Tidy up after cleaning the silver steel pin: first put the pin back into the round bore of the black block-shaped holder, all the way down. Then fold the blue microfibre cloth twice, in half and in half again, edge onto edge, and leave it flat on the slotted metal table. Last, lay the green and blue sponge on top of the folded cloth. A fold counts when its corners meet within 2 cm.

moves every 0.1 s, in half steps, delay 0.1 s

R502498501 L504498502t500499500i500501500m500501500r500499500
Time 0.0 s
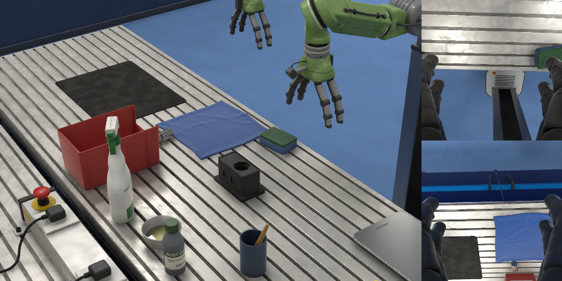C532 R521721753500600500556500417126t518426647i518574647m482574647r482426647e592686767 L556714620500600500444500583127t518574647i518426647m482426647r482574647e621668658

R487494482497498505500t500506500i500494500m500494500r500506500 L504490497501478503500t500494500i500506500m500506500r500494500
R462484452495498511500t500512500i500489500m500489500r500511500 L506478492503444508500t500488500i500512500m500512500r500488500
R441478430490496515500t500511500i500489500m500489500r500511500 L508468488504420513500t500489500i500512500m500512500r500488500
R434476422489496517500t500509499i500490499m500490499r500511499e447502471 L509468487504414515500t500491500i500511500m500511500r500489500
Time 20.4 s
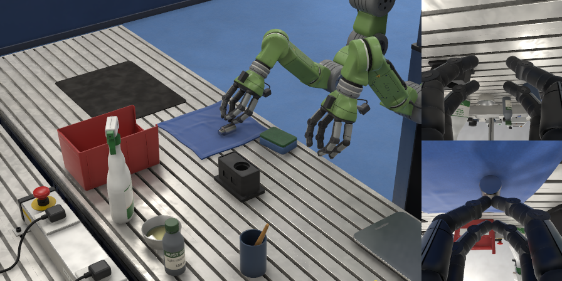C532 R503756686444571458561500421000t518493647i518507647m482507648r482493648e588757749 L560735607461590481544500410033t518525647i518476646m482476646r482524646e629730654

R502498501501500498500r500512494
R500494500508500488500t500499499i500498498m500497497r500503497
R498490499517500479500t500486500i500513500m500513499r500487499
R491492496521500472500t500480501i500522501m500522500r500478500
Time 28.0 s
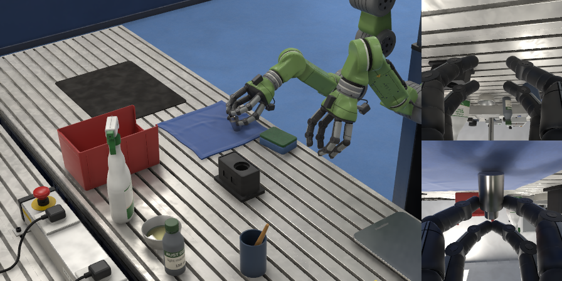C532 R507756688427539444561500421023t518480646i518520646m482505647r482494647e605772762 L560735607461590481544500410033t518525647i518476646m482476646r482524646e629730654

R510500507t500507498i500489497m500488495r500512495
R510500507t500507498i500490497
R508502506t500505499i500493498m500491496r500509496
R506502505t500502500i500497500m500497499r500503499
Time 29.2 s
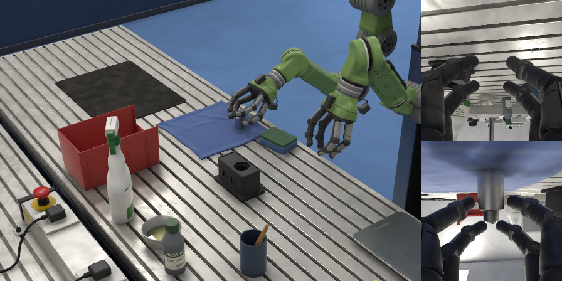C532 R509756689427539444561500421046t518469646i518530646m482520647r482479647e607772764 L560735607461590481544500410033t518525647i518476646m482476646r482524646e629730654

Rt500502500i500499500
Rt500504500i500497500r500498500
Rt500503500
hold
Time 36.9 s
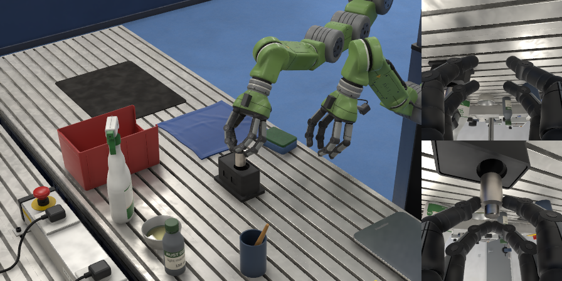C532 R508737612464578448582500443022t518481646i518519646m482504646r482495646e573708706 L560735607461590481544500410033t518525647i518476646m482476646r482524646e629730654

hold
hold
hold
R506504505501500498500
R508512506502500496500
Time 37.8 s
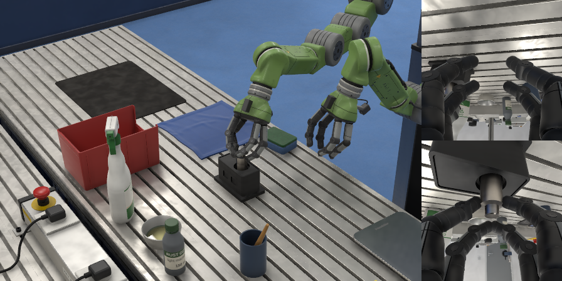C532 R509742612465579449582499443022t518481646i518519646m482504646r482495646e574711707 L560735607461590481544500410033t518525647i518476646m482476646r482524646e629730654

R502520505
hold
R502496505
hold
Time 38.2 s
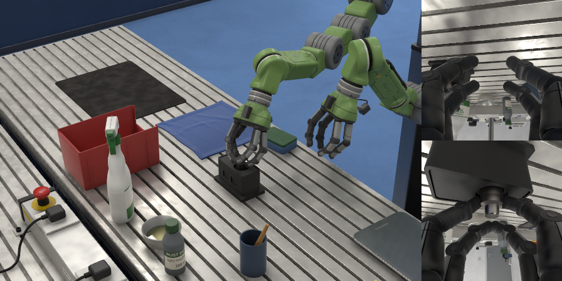C532 R509746612465579449582499443022t518481646i518519646m482504646r482495646e574714707 L560735607461590481544500410033t518525647i518476646m482476646r482524646e629730654

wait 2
Rt500512496i500482493m500481490r500519490
R503496504t500501500i500499500m500499500r500501500
R503494504t500499500i500501500m500501500r500499500
R503492504t500499500i500501500m500501500r500499500
R502490505t500498499i500501499m500501499r500499499
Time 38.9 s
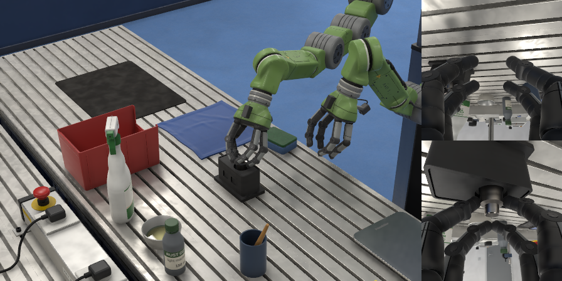C532 R509745612465578448582499443025t518480646i518521646m482507647r482493647e574713707 L560735607461590481544500410033t518525647i518476646m482476646r482524646e629730654

R502492505t500493500i500506500m500509499r500491499
R502492505t500489500i500510500m500518499r500482499
Rt500492501i500507501m500519500r500482500
Rt500497500i500503500
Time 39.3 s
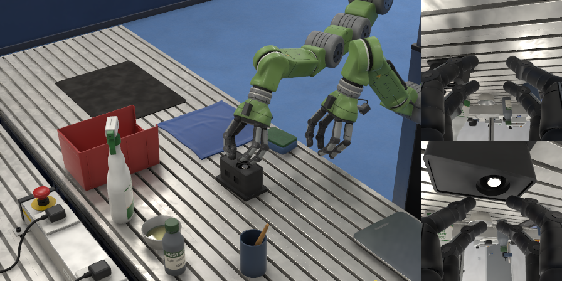C532 R509744613465578449582499443040t518471646i518527646m482517646r482482646e574713707 L560735607461590481544500410033t518525647i518476646m482476646r482524646e629730654

Rt500502500i500499500
R500496504t500503500i500498500
R495482513500502500500 L497500505499500502500
R488466523501504498500 L493500510
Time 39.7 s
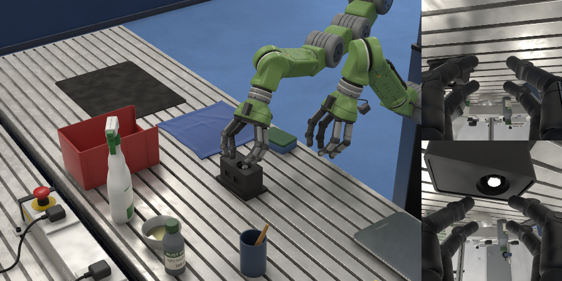C532 R508743613465579449582499443039t518472646i518528646m482527647r482473646e574712707 L560735607460590481544500410033t518525647i518476646m482476646r482524646e629730654

R484456528501506498500 L489502512498500504500
R481460533502506496500t500502500i500498500m500497500r500502500 L484500514
R466478554504508496500i500496499m500496499r500504499 L458504530497500505500
R446498580506510496500t500508498i500488497m500487497r500513497 L429506547496500509500
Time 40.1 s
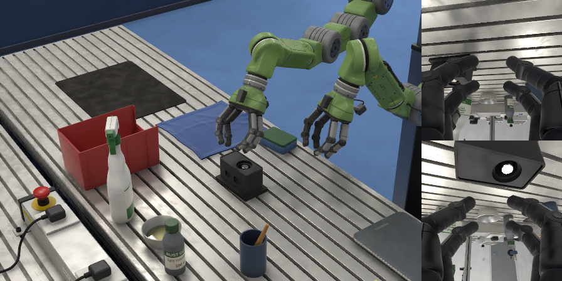C532 R505736618465580451580498440037t518474646i518526646m482526647r482474646e572709708 L557735609459589480544500410033t518525647i518476646m482476646r482524646e628732655

R434514596507512495500t500501500i500499500m500498500r500501500 L411508561495500511500
R433514598505512494500t500506499i500492498m500492498r500508498 L408508563496500509500
R434512596505514494500t500498502i500505502m500506502r500494502 L410506562496502509500
R436512596507514495500t500498501m500505501 L411506561495502511500
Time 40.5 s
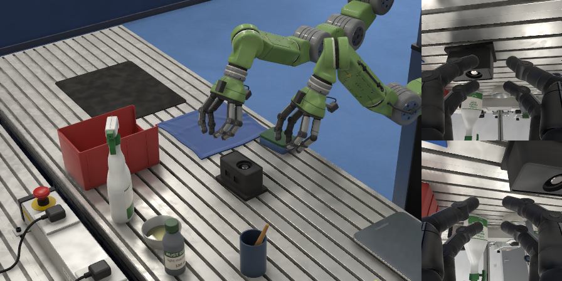C532 R489739639464583458574498433024t518479646i518519645m482518645r482481645e564713717 L536738621453586477543500410033t518525647i518476646m482476646r482524646e618734662

R437514594507514495500 L412506559494500513500
R437512594507512495500 L412508559495500511500
R436512596507512495500 L411508561495500511500
R434510595507514495500 L411508561495500511500
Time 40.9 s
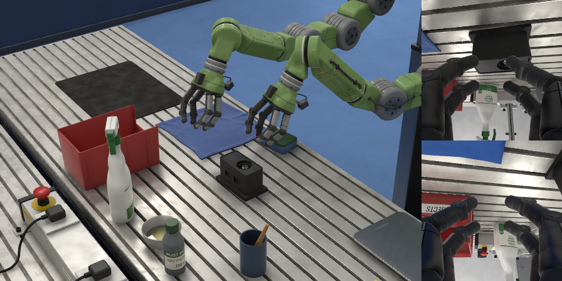C532 R478741656464586464568499427033t518476647i518524647m482524646r482476647e559713723 L520739631449582475543500410033t518525647i518476646m482476646r482524646e612734667

R437512594507514495500 L411508561495502511500
R437512594507512495500 L413508557496502512500
R442518589506512496500 L417514554496500512500
R445522582504510497500 L422524553497500510500
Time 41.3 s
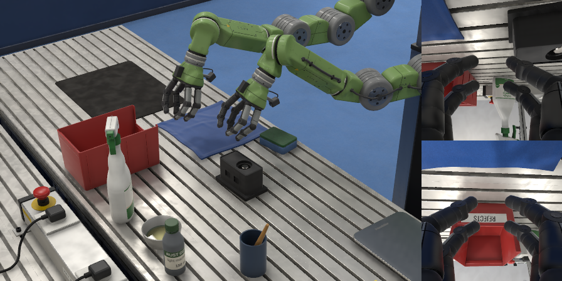C532 R462745677464589472561500421033t518476647i518524647m482524646r482475647e550708732 L499742645443578473543500410033t518525647i518476646m482476646r482524646e602728676

R456534570504506497500 L429538547
R460540561 L436550542498502504500
R466546554 L440560539
R471544548499500502500 L447558534e471450517
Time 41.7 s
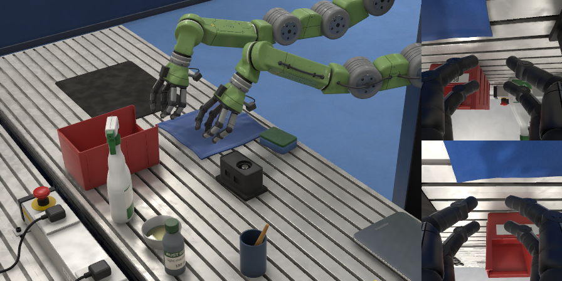C532 R454752689465590474559500419033t518476647i518524647m482524646r482475647e546706737 L486750653442576472543499410033t518525647i518476646m482476646r482524646e598723680

R484528532 L469536522
L492512507
L504496500
R512496499
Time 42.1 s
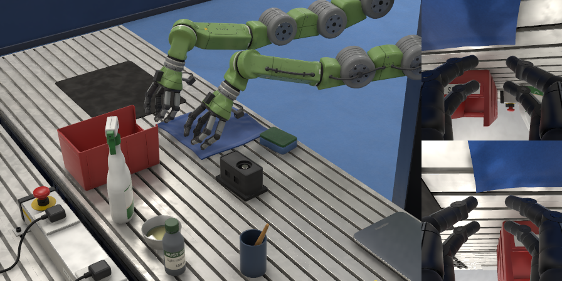C532 R449758695465590474559500419033t518476647i518524647m482524646r482475647e543708741 L479757657441576472543499410033t518525647i518476646m482476646r482524646e593716683

hold
hold
hold
hold
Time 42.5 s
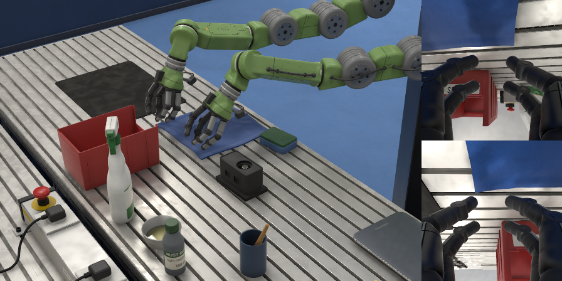C532 R450758694465590474559500419033t518476647i518524647m482524646r482475647e544708741 L479757657441576472543500410033t518525647i518476646m482476646r482524646e594717683

R509496500 L507498499
R510496498 L510498498
R510498498 L510498498
hold
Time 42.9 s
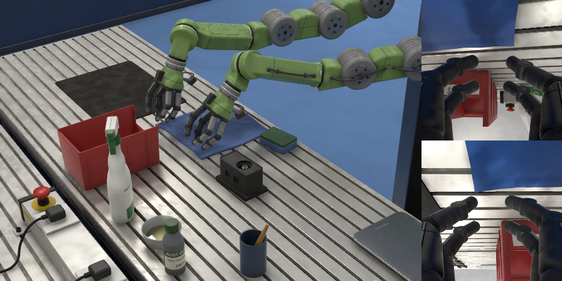C532 R450757694465590474559500419033t518476647i518524647m482524646r482475647e544709741 L480757657441576472543500410033t518525647i518476646m482476646r482524646e594718683

hold
hold
R506516501 L503516499
R505532498 L499532497
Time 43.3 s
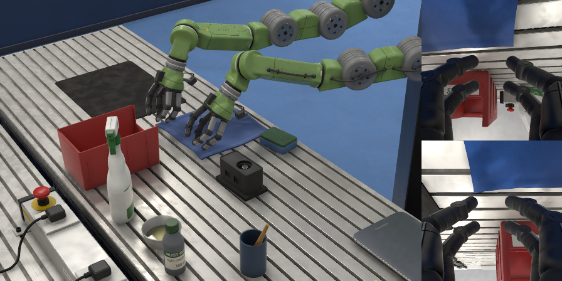C532 R450758694465590474559500419033t518476647i518524647m482524646r482475647e544709741 L480757657441576472543500410033t518525647i518476646m482476646r482524646e594718683

R505536498 L501536498
R504522500 L503522499
L507512499
R508502502
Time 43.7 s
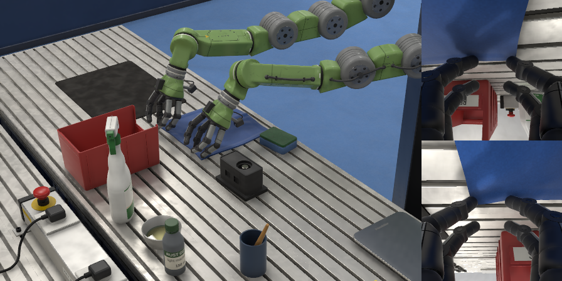C532 R450764694465590474559500419033t518476647i518525647m482524646r482475647e544711740 L479763656441576472543500410033t518525647i518476646m482476646r482524646e593716682

hold
R506500501t500503500i500497500m500498500r500503500 Lt500497500i500501501m500502501r500498501
Rt500505500i500495500m500495500r500505500 Lt500495500i500504500m500504500r500496500
Rr500506500
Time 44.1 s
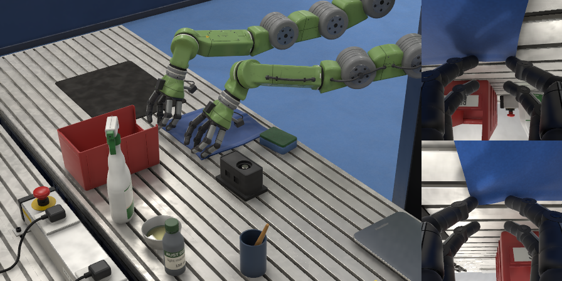C532 R450764694465590474559500419031t518477647i518524647m482524646r482476647e544711740 L479763656441576472543500410032t518523647i518476646m482476647r482524647e593717682

Rt500505500i500495500m500495500r500506500 Lt500495500i500505500m500505500r500495500
Rt500505500i500494500m500495500r500506500 Lt500495500m500505500r500495500
Rt500505500m500495500r500506500 Lt500495500i500505500
Rt500505500i500493499m500495500r500506500 Lt500495500i500506500m500505500r500495500
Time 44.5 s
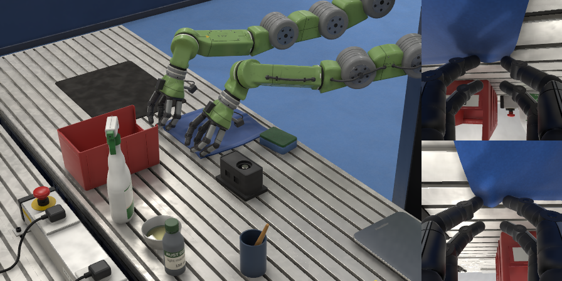C532 R450764694465590474559500419022t518483647i518521647m482518646r482483647e544711740 L479763656441576472543500410024t518517647i518478647m482482647r482518647e593717682

Rt500505500i500493499m500495500r500506500 Lt500495500m500505500r500495500
Rt500505500i500492499m500495500r500506500 Lt500495500i500507499m500505500r500495500
Rt500505500i500498499m500495500r500506500 Lt500495500i500504499m500505500r500495500
Rt500505500i500498499m500495500r500506500 Lt500495500i500503499m500505500r500495500
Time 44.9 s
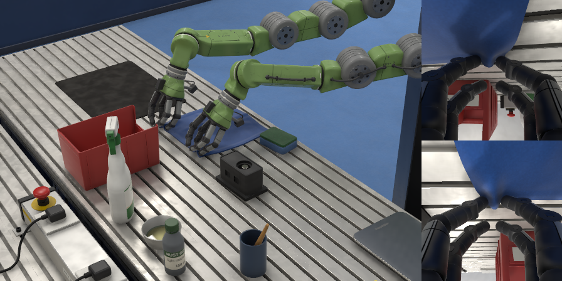C532 R450764693465590474559499419014t518489647i518519648m482512647r482490647e544711740 L479763656441576472543500410016t518511647i518479648m482487647r482513647e593717682

Rt500505500m500495500r500506500 Lt500495500m500505500r500495500
Rt500505500m500495500r500506499 Lt500495500m500505500r500495500
Rt500505500m500495500r500506499 Lt500495500m500505500r500495500
Rt500505500m500494499 Lt500495500i500503499m500505500r500495500
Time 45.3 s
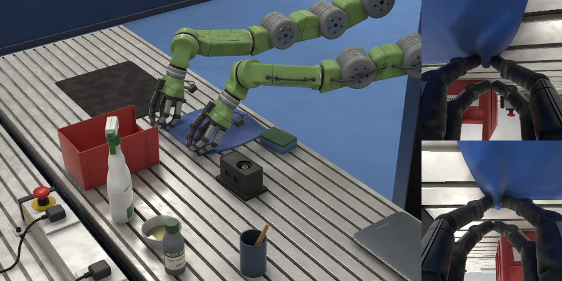C532 R450764694465590474559499419009t518495647i518520647m482508647r482495648e544711740 L479763656441576472543500410011t518505647i518479647m482493647r482508647e593717682

Rm500493499 Lt500496500m500506500r500494500
Rt500501499i500496499m500495498 Lm500507499r500493499
Rt500510494i500482493m500482491r500519490 Lt500491495i500517494m500516492r500484492
Rt500518489i500469486m500470482r500531481 Lt500483489i500530487m500529482r500471482
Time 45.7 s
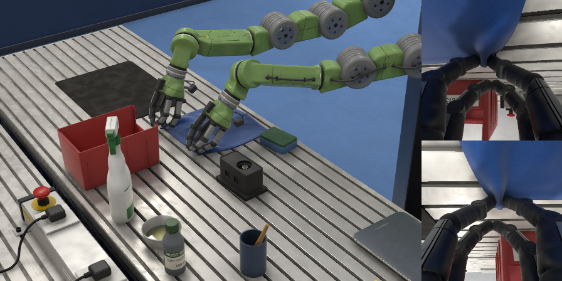C532 R450764694465590474559499419006t518499646i518521647m482507648r482495648e544711740 L479763656441576472543500410007t518501647i518478647m482494649r482506649e593717682

Rt500523485i500462480m500463474r500538473 Lt500477484i500539479m500537473r500463473
Lt500479486i500538480m500536474r500464474
Rm500464475 Li500537481
Ri500464481
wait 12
R513484506499500502500 L513484505499500502500
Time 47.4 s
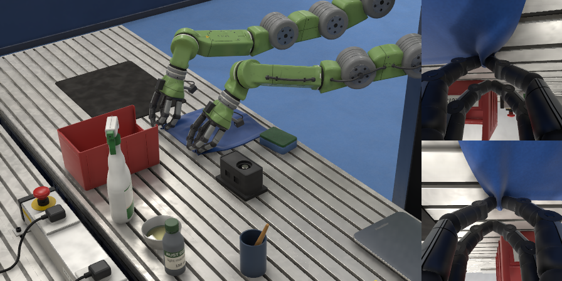C532 R450764694465590474559499419001t518500645i518518646m482506647r482496648e544711740 L479763656441576472543500410002t518498645i518481646m482495647r482505647e593717682

R524468514498500504500 L525468513498498504500
R539454524495502511500 L540456522495498506500
R551446532492502516500 L552448531492498512500
R562442538488504519500 L563444536493496514500
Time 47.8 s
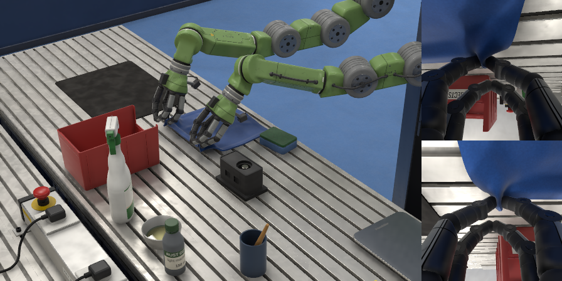C532 R453759696462588473558500419001t518500645i518518646m482506647r482496648e548721743 L482759659439574471543500410002t518498645i518481646m482495647r482505647e597726684

R564436541487504521500 L566438538492496516500
R568436543487504522500 L565438540490496515500
R566438542487502522500 L565442540490496515500
R563456539486502520500 L562458538490494515500
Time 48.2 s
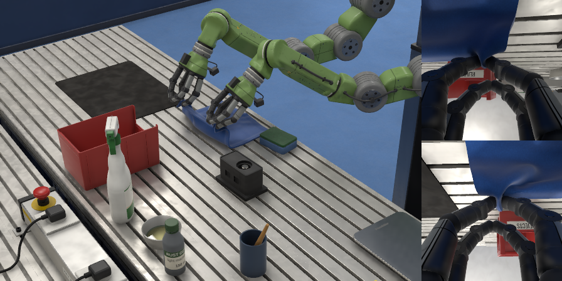C532 R467746705447577465555501417001t518500645i518517646m482506647r482496648e562741751 L496746667432564465545500411002t518498645i518481646m482495647r482505647e608743691

R558480536487502518500 L556480535492494516500
R553508533488504519500 L552506531493496514500
R547528531488504519500 L548526529492496512500
R546540528489502517500 L546540528492496512500
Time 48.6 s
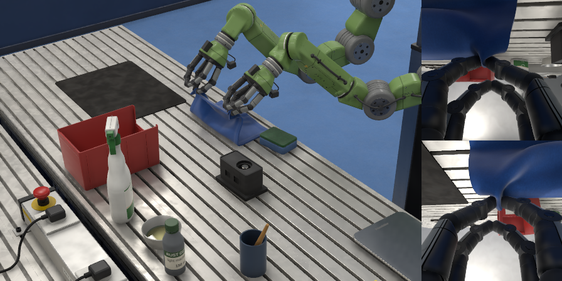C532 R478743712436566460553501415001t518500645i518517646m482506647r482496648e575754757 L507743674426555460548500412002t518498645i518481646m482495647r482505647e618754696

R548542529489502517500 L546544528491496513500
R543538526490502515500 L542538523494496513500
R535530520491502513500 L533528519496498509500
R526524515493502510500e539544515 L525522513496498507500e519512503
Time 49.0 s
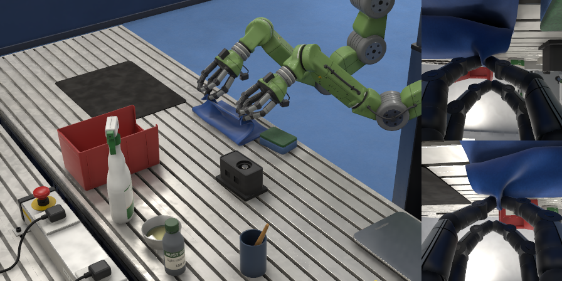C532 R486751718429556457552500415001t518500646i518517646m482506647r482496648e589766763 L515751680423546456550500413002t518498645i518481646m482495647r482505647e629763698

R522522513496502509500 L523524512495498506500
R517514511496502507500 L518518509
R511504505
hold
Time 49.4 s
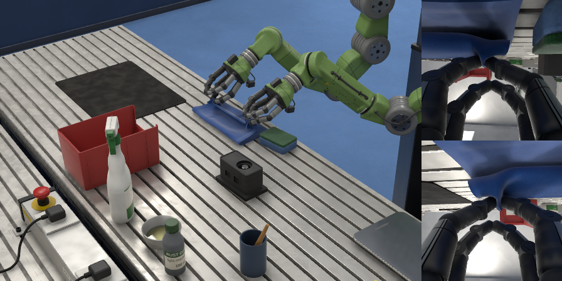C532 R490755720426550456551500414001t518500646i518517646m482506647r482496648e594772765 L519755682422542454551500414002t518498645i518481646m482495647r482505647e634766699

hold
hold
hold
hold
R504498502 L506498501
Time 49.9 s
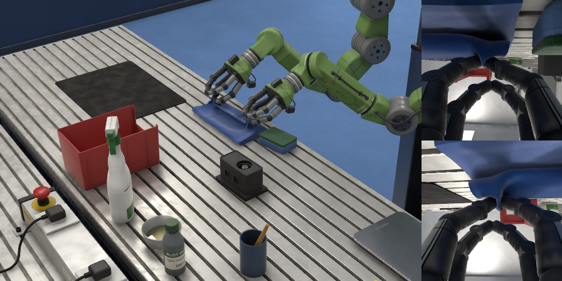C532 R490755720426550456551500414001t518500646i518517646m482506647r482496648e594772765 L519755682422543454551500414002t518498645i518481646m482495647r482505647e634766699

R505498503t500516489i500470485m500471481r500530480 L507498504t500485490i500532485m500529481r500471481
R507498504t500499497i500485494m500491493r500508492 L509498504t500503497i500516494m500508492r500492492
R509498504t500482501i500501500m500512499r500486499 L507498504t500520501i500500499m500487499r500513499
R509498504t500478502i500506501m500517500r500481500 L508498502t500522502i500495501m500482500r500518500
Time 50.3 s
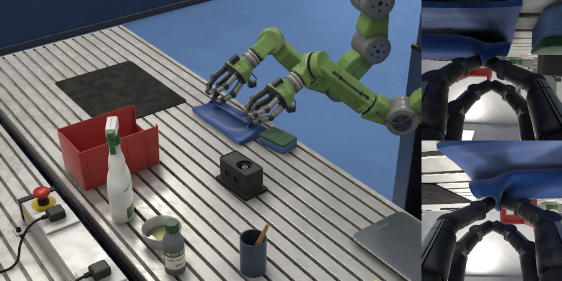C532 R491755721426550456551500414005t518494645i518516646m482507645r482494646e595772766 L520755683422543454551500414006t518505644i518484645m482494645r482506645e634766699

R507492504504500497500t500491502i500496501m500505501r500494501 L512492499t500510503i500504502m500494502r500506502
R501462503513496479500t500496501i500500501m500504501r500495501e425468480 L524462483505500494500t500504501i500499502m500495501r500505501
R497430501521492459500t500496500i500504500m500505500r500494500 L541432463509500487500t500505500i500496500m500494500r500506500
R496438500522492453500t500492500i500509500m500509500r500490500 L558434442510502485500t500511500i500489500m500488500r500512500
